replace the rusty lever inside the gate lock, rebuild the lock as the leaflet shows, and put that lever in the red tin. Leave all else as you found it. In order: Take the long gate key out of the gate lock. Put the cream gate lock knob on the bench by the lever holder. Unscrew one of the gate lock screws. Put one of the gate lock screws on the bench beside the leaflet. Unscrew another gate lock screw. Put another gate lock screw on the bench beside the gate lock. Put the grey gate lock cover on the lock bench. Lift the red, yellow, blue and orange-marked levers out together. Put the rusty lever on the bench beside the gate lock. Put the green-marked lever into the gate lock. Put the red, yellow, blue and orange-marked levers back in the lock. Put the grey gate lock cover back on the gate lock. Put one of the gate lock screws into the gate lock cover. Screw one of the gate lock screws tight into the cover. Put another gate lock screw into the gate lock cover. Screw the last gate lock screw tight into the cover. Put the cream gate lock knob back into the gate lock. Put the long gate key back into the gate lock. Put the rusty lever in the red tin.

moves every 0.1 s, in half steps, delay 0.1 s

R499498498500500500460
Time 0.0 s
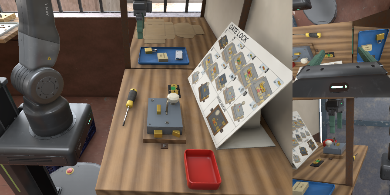C537 R493577470500600500505500600110e429483414

R501498486505498504460
R502498466512494509460
R506502438523492511500
R508508418532492511460
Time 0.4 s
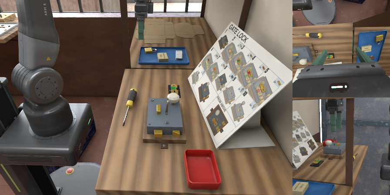C537 R494578463494599510501490600072e427482409

R509514408539494507470
R509520408540496501500
R510522409539500490500
R512522408538506482500
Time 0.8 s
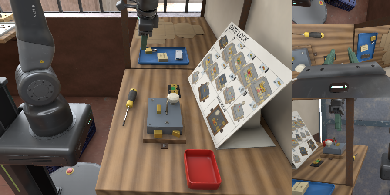C537 R497582443494592539498461592042e423480399

R513522406534510475500
R517522405528514469500
R516524403520518464500
R515524402514522461500
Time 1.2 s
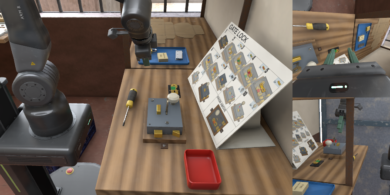C537 R500587422519579558496441581042e417480394

R516526399505526462500
R514528396498530462500
R510528398493532465500
R507528400486532469500
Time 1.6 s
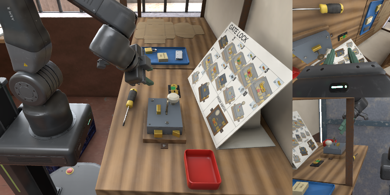C537 R503593399553568551497442581042e417480392

R506526417484528477500
R505522443486520485500
R504516472492512491500
R502506492
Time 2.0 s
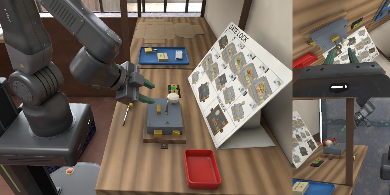C537 R504598386568564535503449586042e420480390

hold
R500500500
R500500500
hold
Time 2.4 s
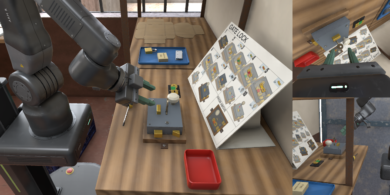C537 R504598385569564534504450586042e420480390

hold
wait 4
R519522505
R538542509500502500500
R542542512
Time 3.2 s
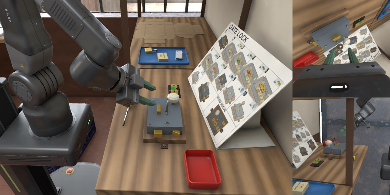C537 R507601386569564534504450586042e428481386

R531528512
R522520513
R518516510
R510510505
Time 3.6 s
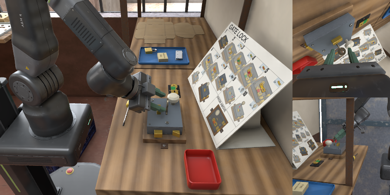C537 R514608389569564534504450586042e439484383

hold
hold
R498498501500500500460
R498500501500500500460
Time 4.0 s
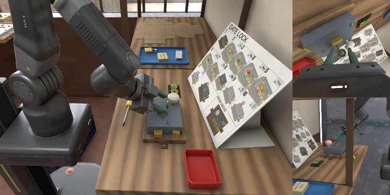C537 R515608389569564534504450586042e439484383

R498500501500500500460
hold
R500500500500500500471
hold
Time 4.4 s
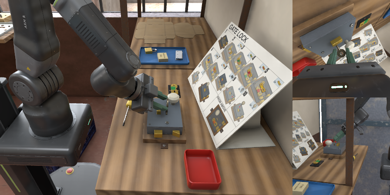C537 R514608389569564534504450586028e439484383

hold
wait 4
R500486500
R500472500
R497464499
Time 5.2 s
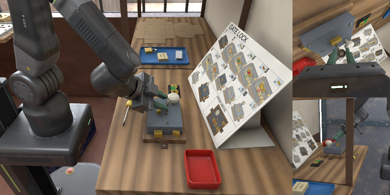C537 R515606389569564534504450586028e436483385

R497464499
R500462500
R500462500499500503500
R493462493500496512500
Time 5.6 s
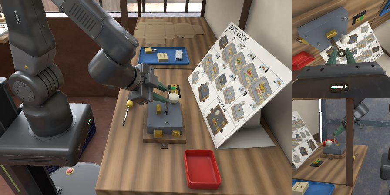C537 R514597389568565534505450586028e426481389

R486468481501494525500
R476492461503490547500
R468516444502488564500
R462536434498488574500
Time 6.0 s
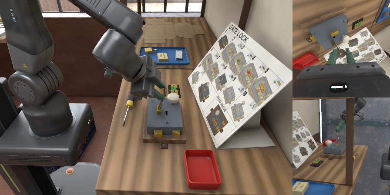C537 R509595381541582540514451586028e426481389

R458548432498488577500
R458554432496488578500
R457558433493488577500
R457562433490486576500
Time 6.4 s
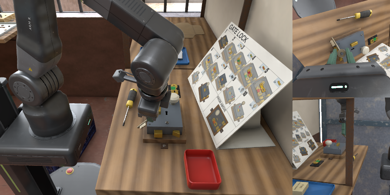C537 R500606366486591538531468590028e451488380

R457566433489486575500
R461570437486486569500
R467570445487488559500
R474564462491490543500
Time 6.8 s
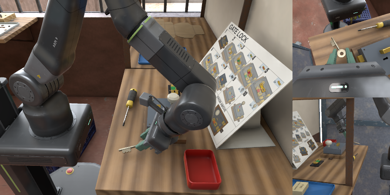C537 R493621352439575526532493594028e479506370

R482554478495494526500
R490536492496498512500
R495520499499498503514
hold
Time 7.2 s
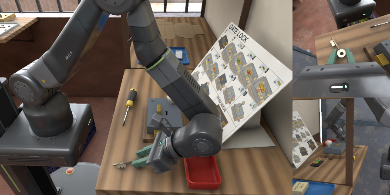C537 R490629348429567522530500595028e488515367

R499502503500500500500
hold
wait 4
R497498502
hold
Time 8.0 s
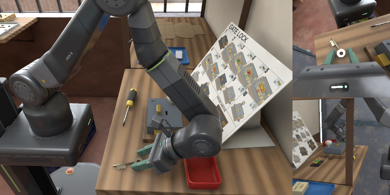C537 R490629348429567522530500595042e488515368

hold
hold
R518480496
R537458491497502499514
R541446506486504497500
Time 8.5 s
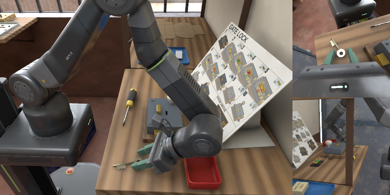C537 R493626348429567522530500595042e487514368

R535442526473508493500
R532442548458514488500
R532448565446522484500
R531454575439526481500
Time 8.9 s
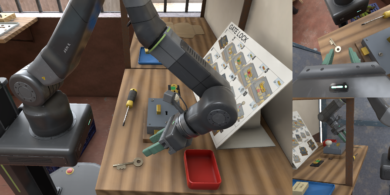C537 R502614355435576510539522590056e479504381

R532460579438528475500
R533464581439532469500
R531468582441534465500
R531472582444534459500
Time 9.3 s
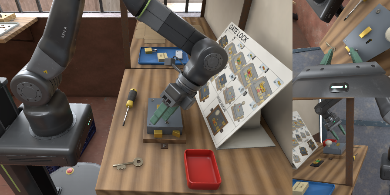C537 R509606372451586484564548561056e467495397

R531474582447534455500
R530478580451536450500
R529484578454536448500
R527492575459534445500
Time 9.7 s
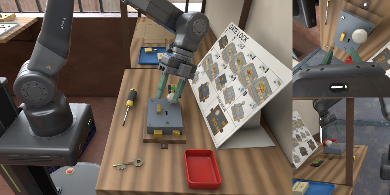C537 R517601390475587458590537522056e459492410

R526502569467532445500
R519518547476524456500
R514532522486516469500
R504538495492508484500
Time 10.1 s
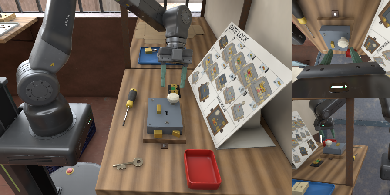C537 R522603403494581441600505497056e460495419

R498538478
R497534472
R497528476502500499460
R498516485502500499460
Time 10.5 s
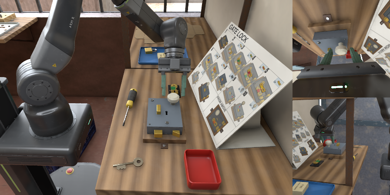C537 R522611399497580440600500495056e464497420

R499504494500500500460
hold
R497498499
hold
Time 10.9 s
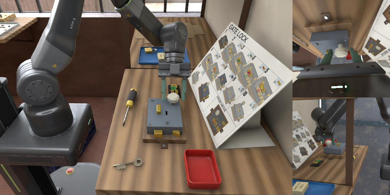C537 R522612398497580440600500495048e465497419

R497498499500500500460
hold
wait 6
R498498497
hold
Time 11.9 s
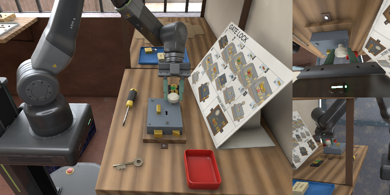C537 R522612398497580440600500495041e465497419

R498496497
hold
hold
R498486497
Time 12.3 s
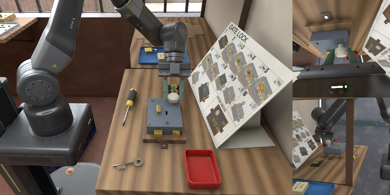C537 R522612398497580440600500495041e465497419

R498472497
R496464498
R496464498
R499462498
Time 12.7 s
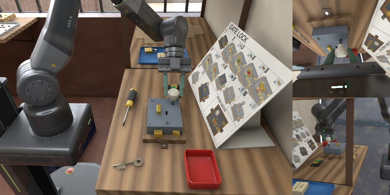C537 R522605398497580440600500495041e461494417

R500464504503500498500
R500476526516500500500
R500492554532500499500
R504514587548500499500
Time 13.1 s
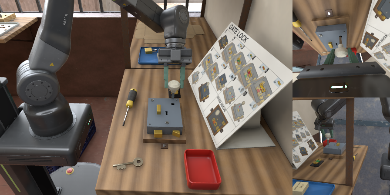C537 R522601404497587450600500495041e455491415

R506534609562500497500
R507546620568500496500
R507548620569500498500
R508548617569500498500
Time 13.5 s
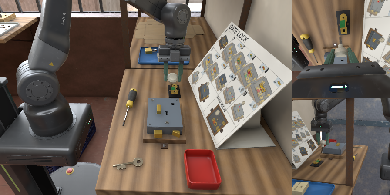C537 R524610430499600496600501495041e456492415

R507548615568500496500
R506548613566500497500
R506550606563500496500
R507548585552500497500
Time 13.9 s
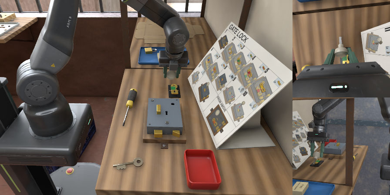C537 R526621455501590544600500496041e465497417

R506540560538500498500
R500528531521500499500
R497518507507500500515
hold
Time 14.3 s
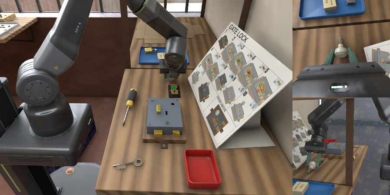C537 R527628463502581559600500496041e473502418

R498502497
R497500499
hold
hold
hold
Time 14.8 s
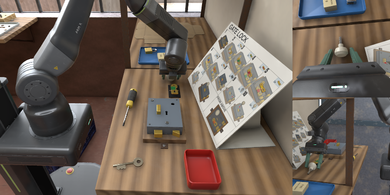C537 R527628463502581559600500496056e473503419

R498486489
R498472478
R497464472
R495460465498502501462
R486460446490508504500
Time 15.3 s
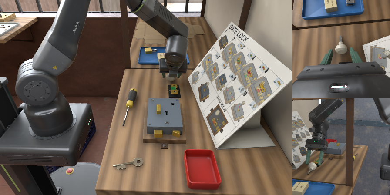C537 R526622459502581559600500496056e469498414

R473462421480514510500
R459468403471522513500
R453476393464528515500
R451484389460530515500
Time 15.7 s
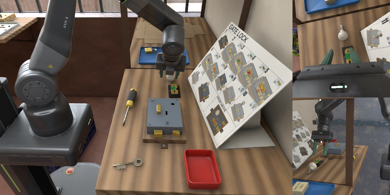C537 R520615441503590544598506482030e456490408

R450490388459532513500
R448494389460534511500
R449498393460534508500
R459506413465528505500
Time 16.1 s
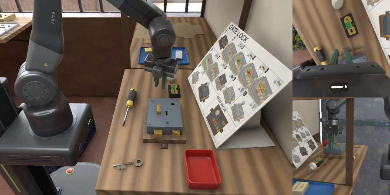C537 R509613416501599516590506456018e445485404

R471514438474520504500
R485518467485510502500
R495516489495504499482
R497510499
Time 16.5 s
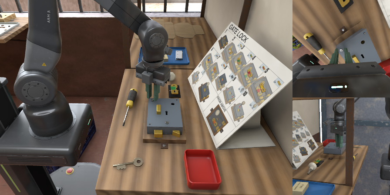C537 R504616405500600500584500445018e445486404

R497504499500500500500
hold
hold
hold
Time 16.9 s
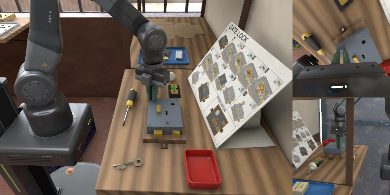C537 R504617405500600500583500445009e446486404

R499500498500450500500
R499500498500400500500
R497500499500384500500
R497500499498384501500
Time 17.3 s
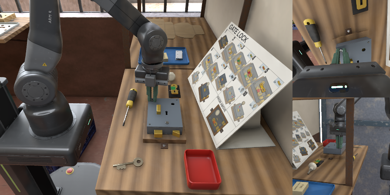C537 R504617405500600500600500501009e446486404

R497500499498384501500
R497500499500382500500
R497500499500382500500
R496500498500384500500
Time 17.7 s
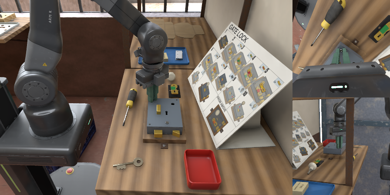C537 R504617405501600500562499579009e446486404

R496500498500384500500
R496500498498382501500
R496500498498382501500
R496500498498382501500
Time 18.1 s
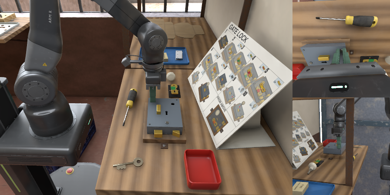C537 R504617405501600500477500597009e446486404

R495500496498384501500
R495500496498384501500
R495500496498382501500
R495500496500382500500
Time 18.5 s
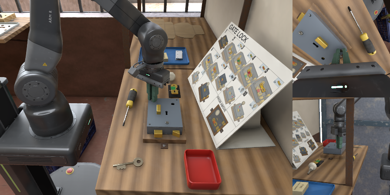C537 R504616405500600500410500543009e446486404

R497500495500382500500
R497500495497382499500
R497500495497384499500
R497500495500384500500
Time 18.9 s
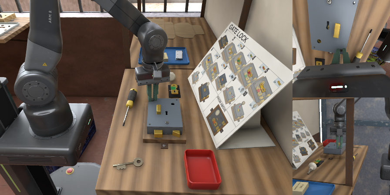C537 R504616405500600500410500456009e446486404

R498500497500382500500
R498500497499382498500
R500500496499382498500
R500500496500390500510
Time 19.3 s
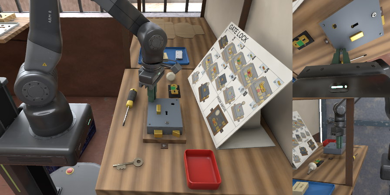C537 R504616405500600501478501402009e446486404

R498500497498430501509
R498500497499470498500
hold
R500500500
